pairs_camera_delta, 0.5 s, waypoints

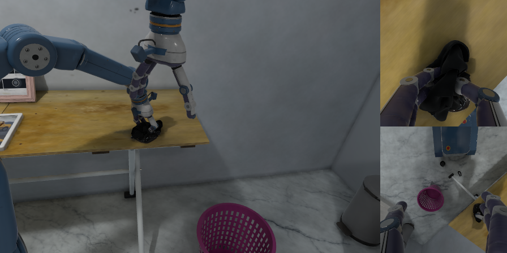R -61 -57 552, -10 84 53, -85 -35 40, 126, tips 0 -75 146, 12 74 147, -12 74 147. L -168 9 994, 7 70 71, 80 38 -46, 3, tips 0 15 142, 12 -6 146, -12 -4 142. Camera 1316, 10 -84 -53

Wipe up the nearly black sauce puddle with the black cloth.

R: position x=+0 y=+0 z=+1 rotation rx=+0.0 ry=+0.0 rz=+0.0 | L: position x=-1 y=+3 z=+1 rotation rx=-0.2 ry=-0.1 rz=+0.1 grip=-3 thumb thumb_x=+0 thumb_y=-27 thumb_z=-15 index index_x=+0 index_y=+26 index_z=-15 middle middle_x=+0 middle_y=+15 middle_z=-9
